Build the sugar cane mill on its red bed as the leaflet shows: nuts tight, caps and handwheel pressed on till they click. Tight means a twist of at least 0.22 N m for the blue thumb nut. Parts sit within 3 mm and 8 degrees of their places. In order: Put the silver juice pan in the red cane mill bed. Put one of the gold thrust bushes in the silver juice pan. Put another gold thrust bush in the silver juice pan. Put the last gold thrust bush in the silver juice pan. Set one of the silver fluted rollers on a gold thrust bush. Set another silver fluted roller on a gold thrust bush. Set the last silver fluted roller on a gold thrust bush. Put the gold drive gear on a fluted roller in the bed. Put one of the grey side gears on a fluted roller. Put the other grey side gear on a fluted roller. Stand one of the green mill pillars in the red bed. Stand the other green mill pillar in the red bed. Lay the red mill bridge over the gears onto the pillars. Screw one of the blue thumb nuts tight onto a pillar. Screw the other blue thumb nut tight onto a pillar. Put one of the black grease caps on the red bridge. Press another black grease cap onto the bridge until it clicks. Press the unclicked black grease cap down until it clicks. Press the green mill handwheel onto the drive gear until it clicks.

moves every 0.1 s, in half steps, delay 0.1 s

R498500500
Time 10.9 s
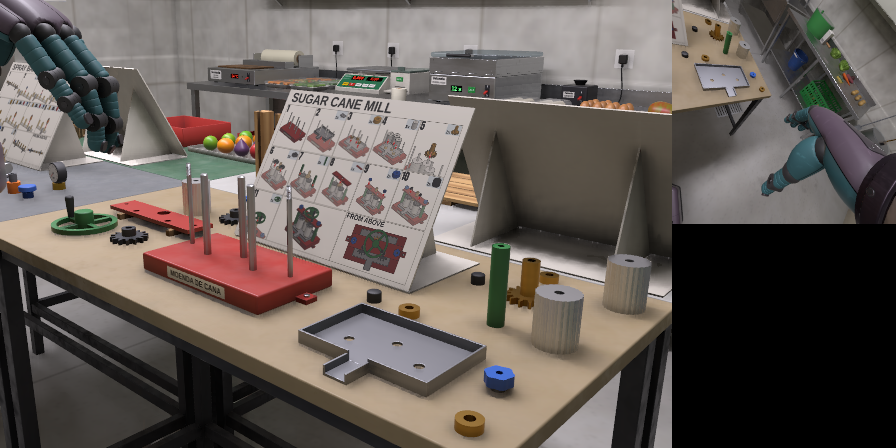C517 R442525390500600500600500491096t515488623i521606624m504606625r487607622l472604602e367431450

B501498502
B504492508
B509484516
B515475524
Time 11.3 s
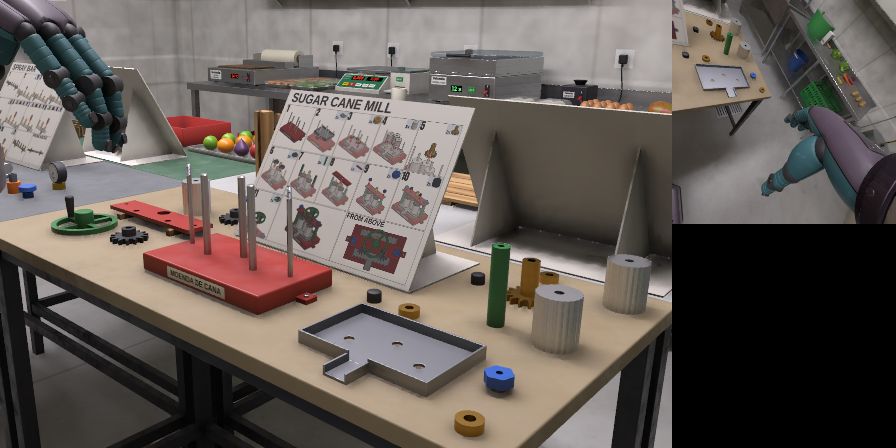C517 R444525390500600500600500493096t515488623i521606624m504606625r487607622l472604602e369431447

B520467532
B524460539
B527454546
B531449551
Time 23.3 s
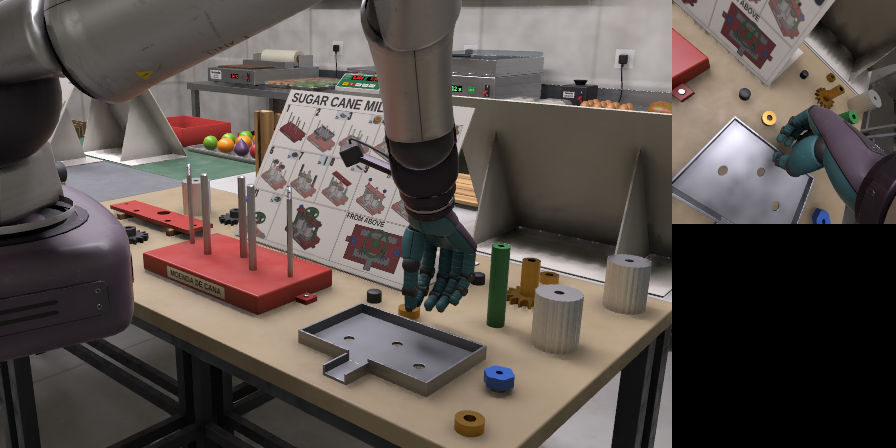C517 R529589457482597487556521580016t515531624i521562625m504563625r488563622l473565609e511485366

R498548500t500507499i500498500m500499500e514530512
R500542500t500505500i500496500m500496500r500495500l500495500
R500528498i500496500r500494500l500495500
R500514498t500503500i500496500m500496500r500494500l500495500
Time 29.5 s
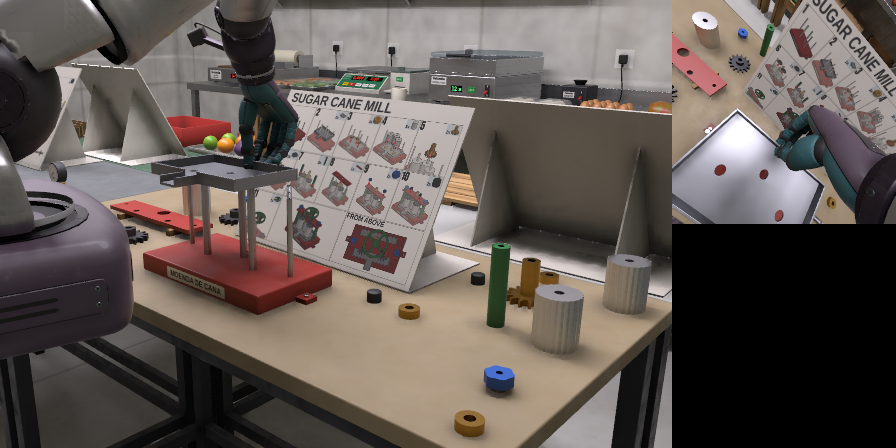C517 R469557522479596480548528583000t516541624i520554625m505552624r488548621l472551609e495471427

R498502494498508500500
R500502496498510500500
R500502498i498473485m500493497
R502502500500500500500
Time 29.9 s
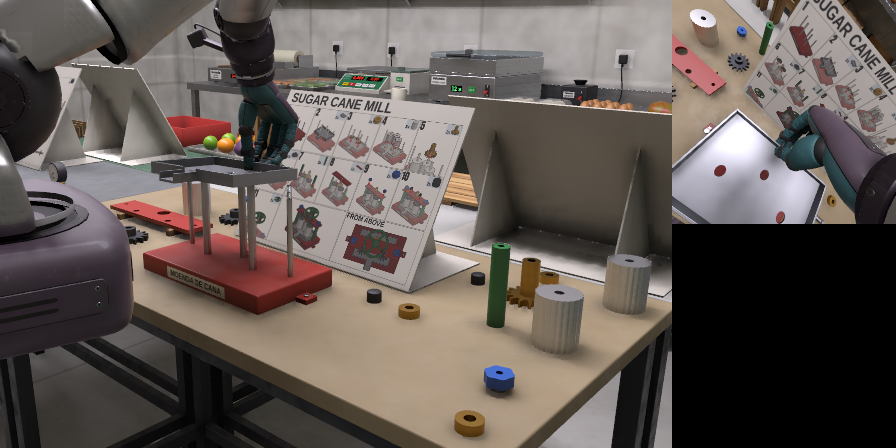C517 R469558521478596480552528581000t516541624i520554625m505552624r488548621l472551609e494470428

R500500500
R500500498500496502500
hold
hold
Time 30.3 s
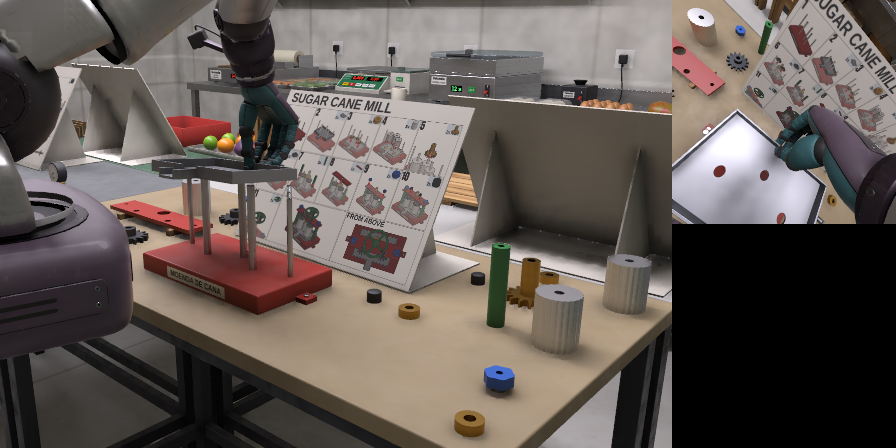C517 R469558522478596480551528581000t516541624i521554625m505551624r488548621l472551609e494471428

R498498496
hold
hold
R498492496
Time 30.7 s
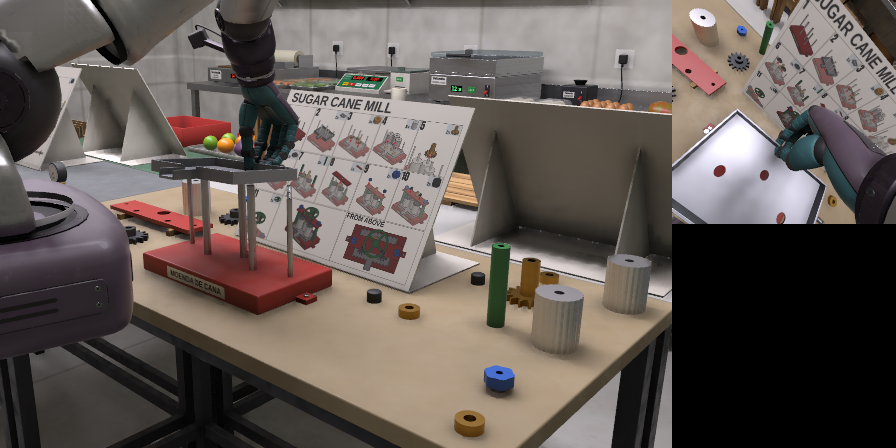C517 R469558522478595480550529581000t516541624i521554625m505552624r488548621l472551609e494471428

R498486496
R500482496e502500494
R500482498e502500494
R500484498e502500496
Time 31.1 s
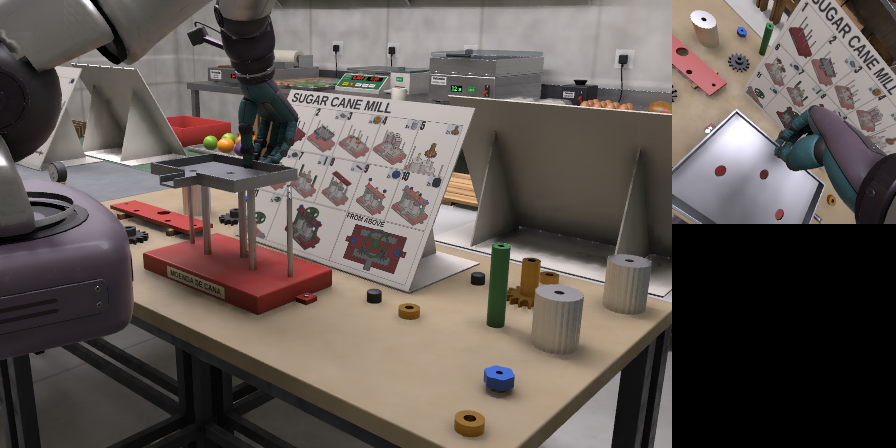C517 R469556522478596480550528582000t516541624i521553625m505552625r488548621l472551609e494470427

R500488498500500500500e502500500
hold
hold
hold
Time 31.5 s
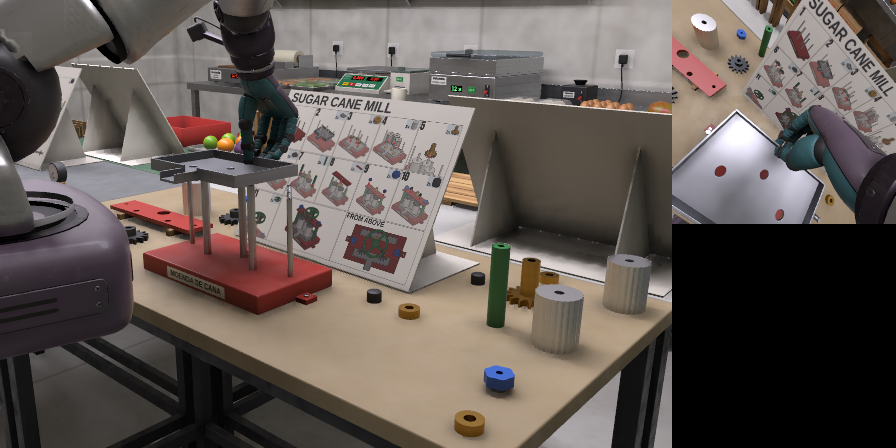C517 R469555522478596481550528582000t516541624i521553625m505552625r488548621l472551609e494470427

R498498498502498500500
R496502498504498498500
R498506498
R498508498
R498508498500496500500
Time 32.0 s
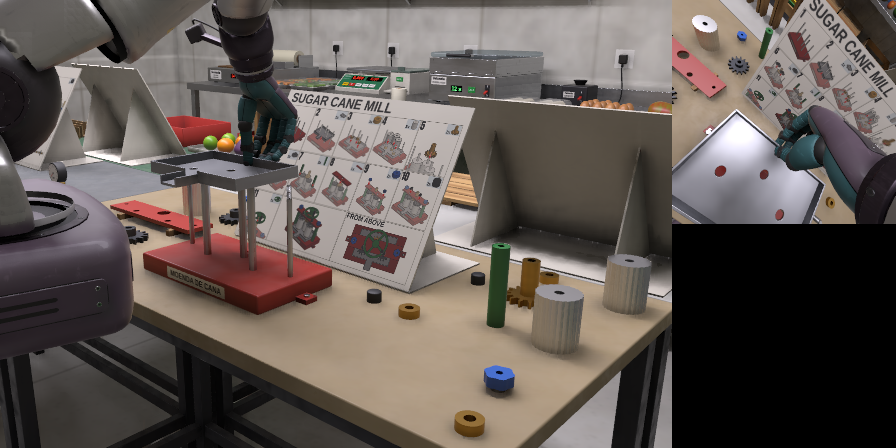C517 R469556522480596482550526583000t516541624i521553625m505552625r488548621l472551609e494470427

R498504496498492500500
R498502494498496500500t502541474m500494497r500496498
R498502492498502500500
R498502494500508500500
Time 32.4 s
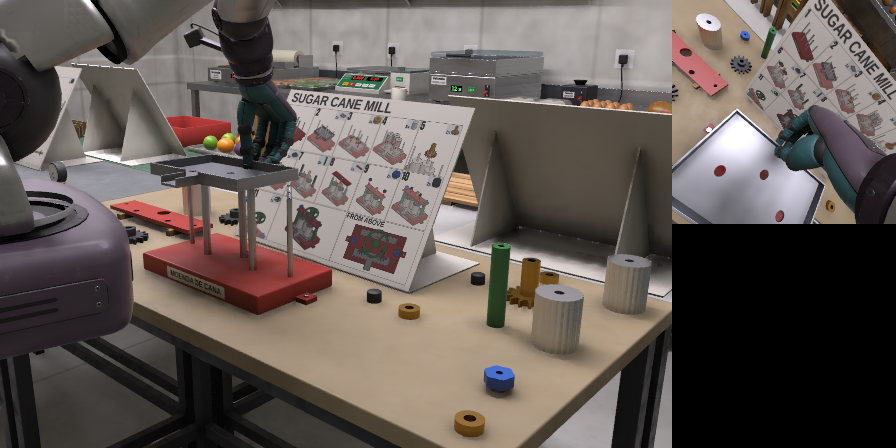C517 R469557522481596481548526584000t516541624i521554625m504552625r488548621l472551609e494470427

R500502496500510500500
R500502500
R502502500500502502500
R500502498500496502500
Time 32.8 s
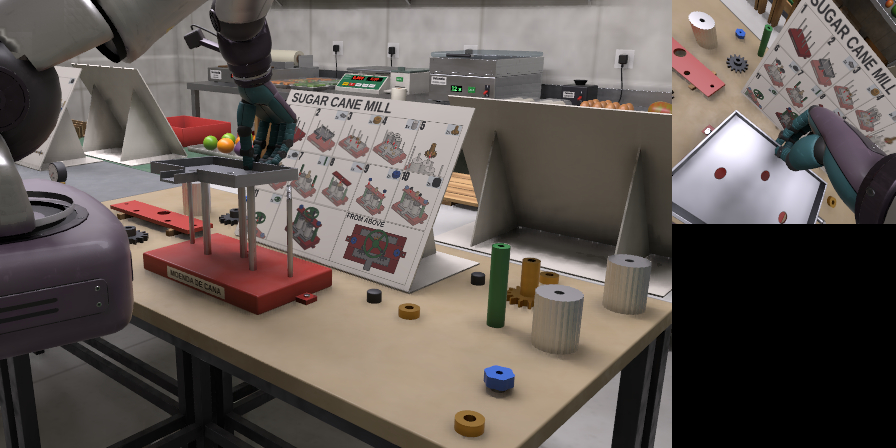C517 R469557522480596482552526581000t515541624i521553625m504552625r487549621l472551609e494470427

hold
R498500496
hold
hold
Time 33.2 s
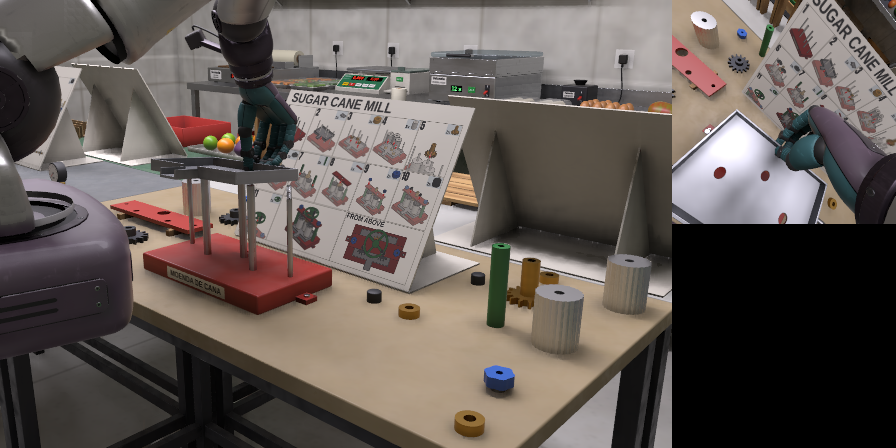C517 R469558522480596482550526582000t516541624i521553625m504552625r487548621l472551609e494470427

R498494496
R498488496
R500482496
R500480496
R500484498
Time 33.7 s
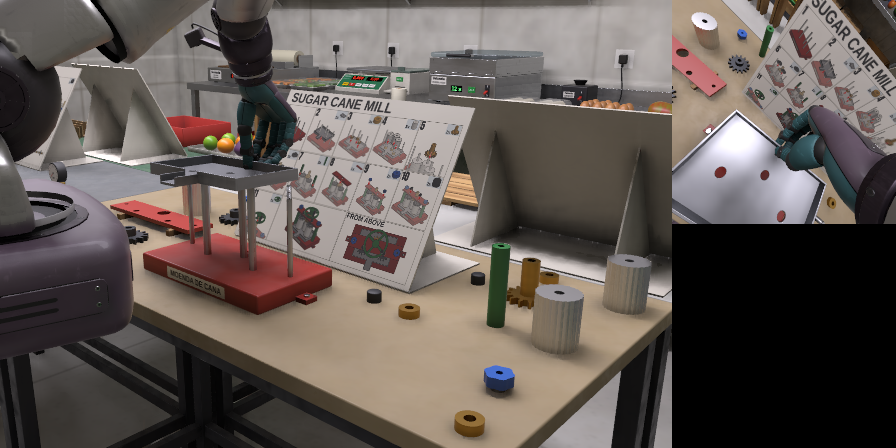C517 R469556522480596482550526582000t515541624i521553625m504552625r487549621l472551609e494469427

hold
hold
hold
hold
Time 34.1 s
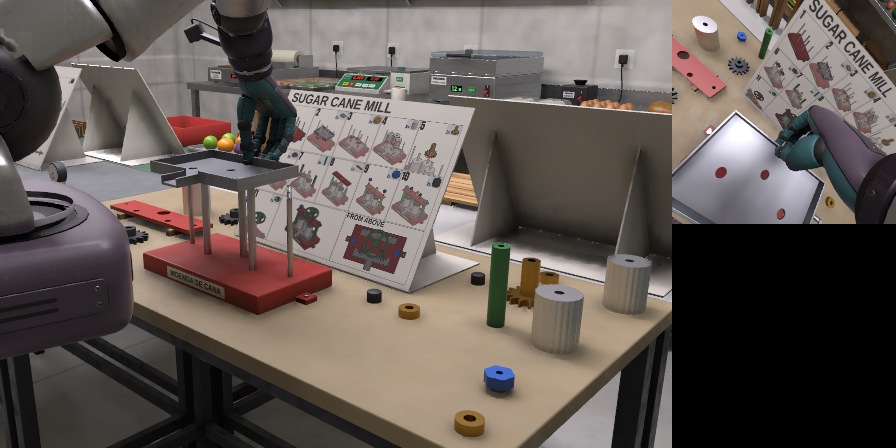C517 R469555522480596482550526583000t515541624i521553625m504552625r487549621l472551609e494469426

R500490496
R500486496498502500500e500500500
R502484492498504500500e500498498
R504490490498506498500e500498496
R504494490
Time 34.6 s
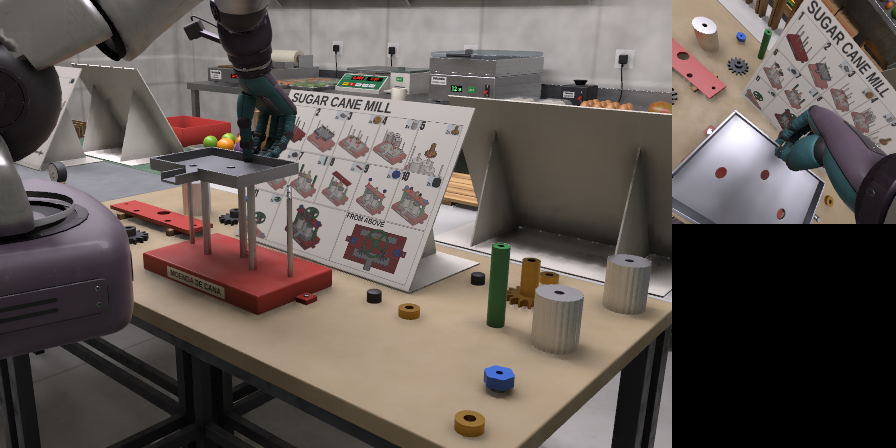C517 R469554522480596482551526582000t515541624i521553625m504552625r487549621l472551609e493468426

R502496492498502500500
hold
hold
hold
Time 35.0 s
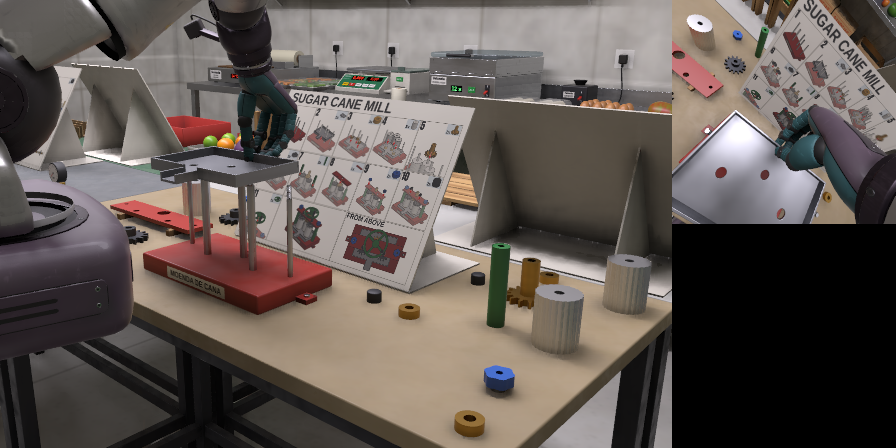C517 R469554521480596482553526581000t515541624i521553625m504552625r487549621l472551609e493468425

R502500496i497472484m500495498r501495498
R502504494
R504508494498502502500
R502510494
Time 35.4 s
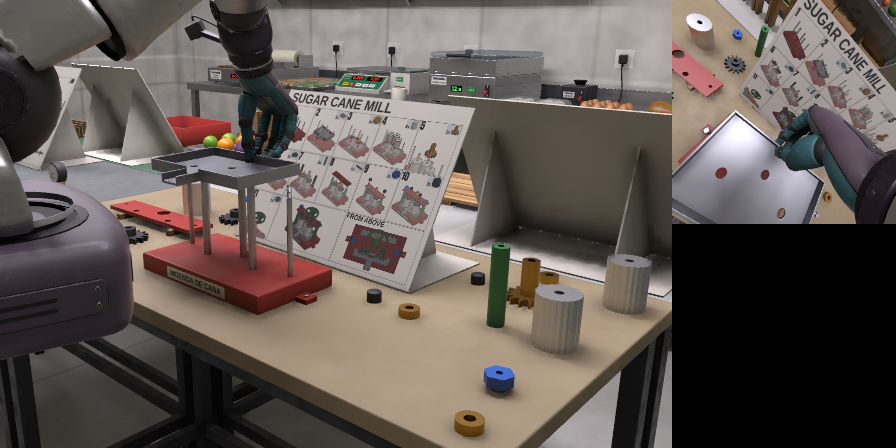C517 R470555520480596482553526581000t515541624i521553625m504552625r487549622l472551609e494468425

R502510496
R500510496
R500508496498496500500
R498506496498492500500
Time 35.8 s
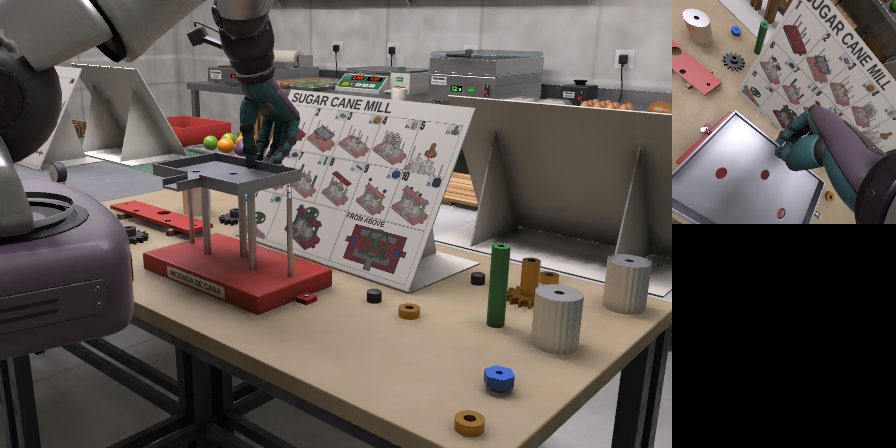C517 R470557520480596481553527581000t515541624i521553625m504552625r487549622l472551609e494469426

R498504494498496502500
R496504494500502502500
R498502494500508502500
R500502496500510500500
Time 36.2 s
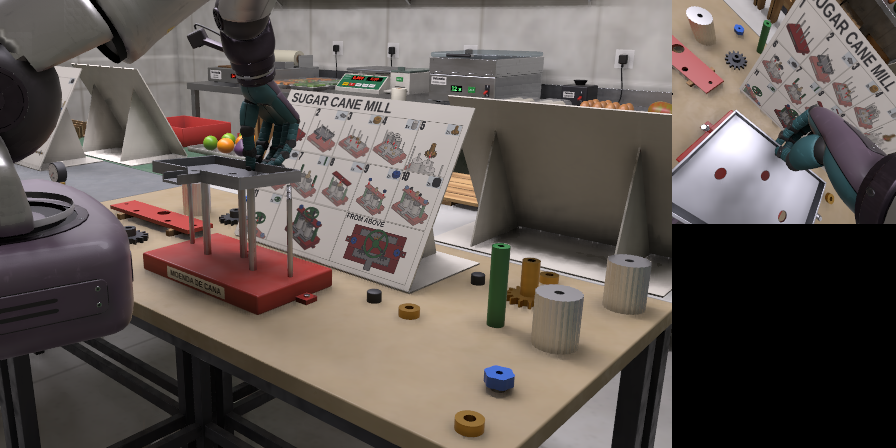C517 R470557520479596481552527581000t515541624i521553625m504552625r487549622l472551609e494469426

R500502498
R502504500500502500500
R500502500500496500500
R498502498
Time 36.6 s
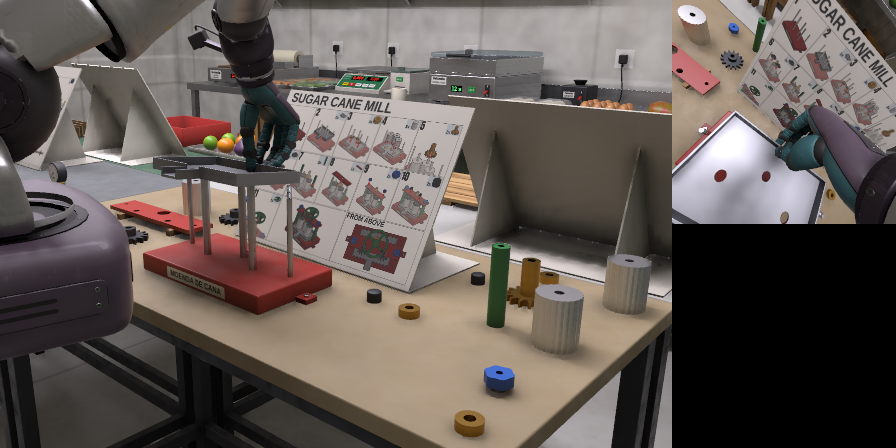C517 R470558520479596481554527580000t515541624i521553625m504552625r487549622l472551609e494469427

R498500496
hold
hold
R498494496
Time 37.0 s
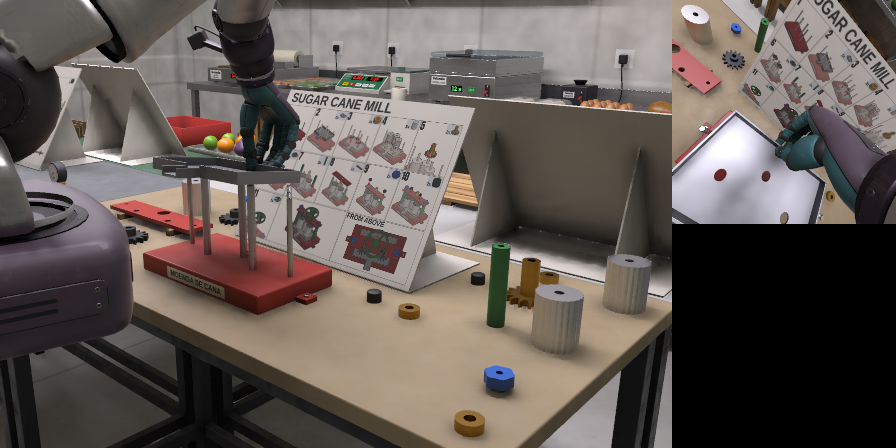C517 R470558520479596481553527580000t515541623i521553625m504552625r487549622l472551609e494469427

R498488496
R498482496
R500482498
R500484498
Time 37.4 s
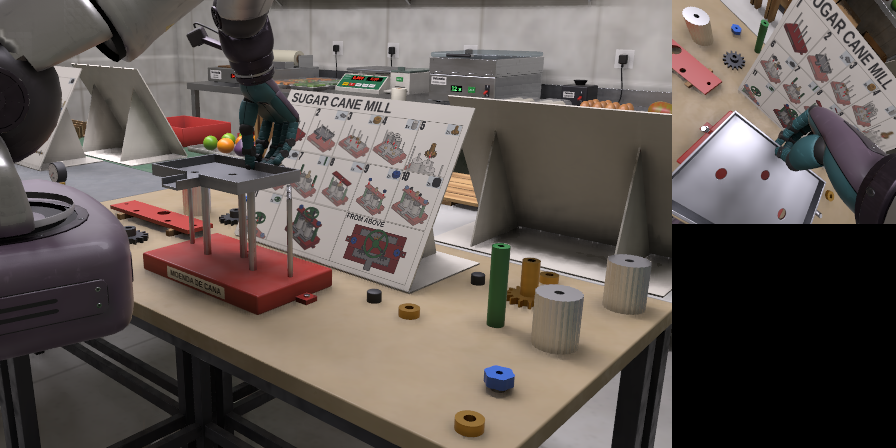C517 R470556520480596481553527580000t515541624i521553625m504552625r487549622l472551609e493468426

hold
hold
hold
hold
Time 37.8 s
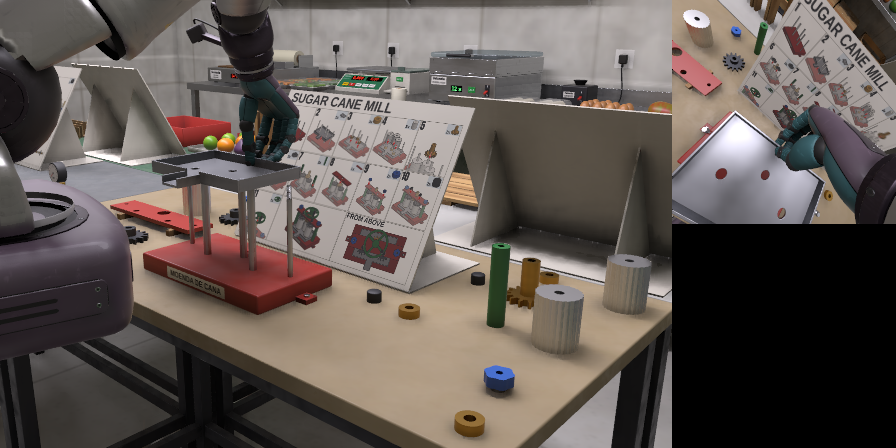C517 R470555520480596481553527580000t515541624i521553625m504552625r487549622l472551609e493468426

R500490498
R500486496498502500500e502502500
R502486494498502498500
R502490492
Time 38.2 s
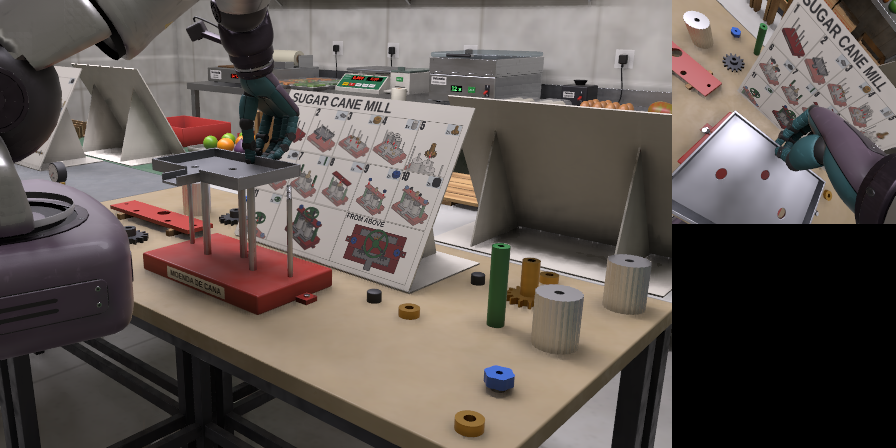C517 R470554520480596481554527580000t515541624i521553625m504552625r487549622l472551609e493468425

hold
hold
R500496496
hold
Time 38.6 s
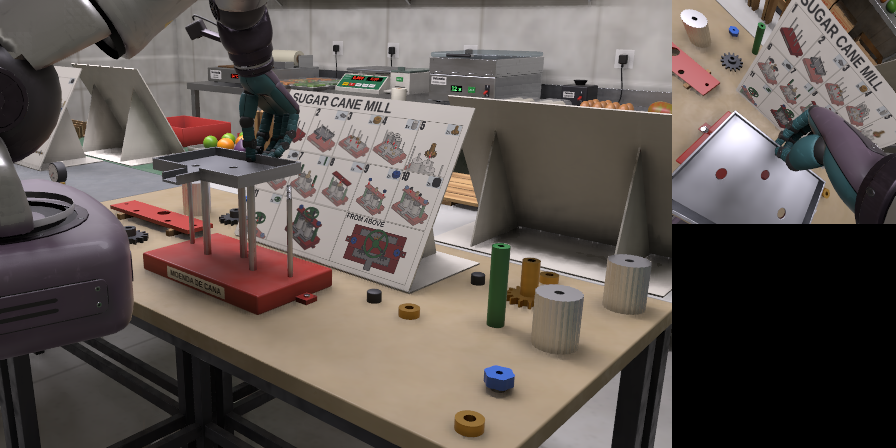C517 R470554519481596481554527580000t515541624i521553625m504552625r487549622l472551609e493467425

Rt502541475i497472483r502494497
hold
R500500496
R500508496498500500500r501493496
R500514496
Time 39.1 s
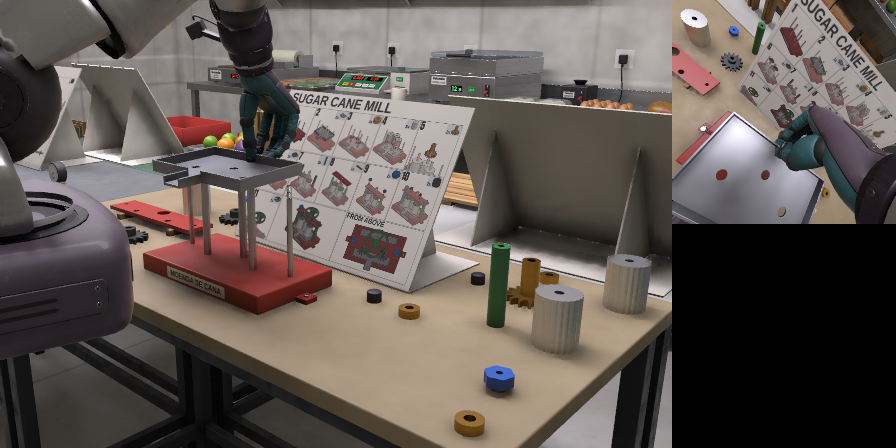C517 R471554519481596481554527580000t515540624i521553625m504552625r488549622l472551609e493467425

R500516498
R500512498
R500506498498496502500
R498504496
